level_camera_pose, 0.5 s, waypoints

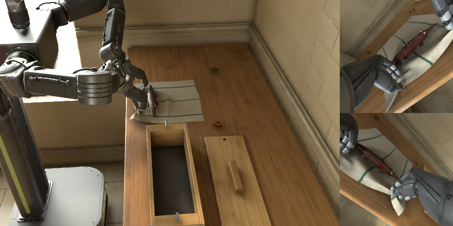R -123 861 1114, -2 100 0, 100 2 7, 0, tips 12 36 106, 18 43 106, 2 40 106, -11 38 102, -23 39 92. L -135 880 1274, 1 100 1, -100 1 -7, 19, tips 12 -21 105, 18 -54 105, 3 -52 105, -11 -51 102, -23 -55 92. Base. Camera 893, 0 62 78, 100 0 0
R469715528498600500600502507000t500500500i500500500m500500500r500500500l500500500 L466720569501600501400501493019t500500500i500500500m500500500r500500500l500500500 B500500500

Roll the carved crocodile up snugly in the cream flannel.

R469715529t504532485i498483492m503492495 L467721569502600501400502493002t501491500i500507500m500510500r500511500l500512500
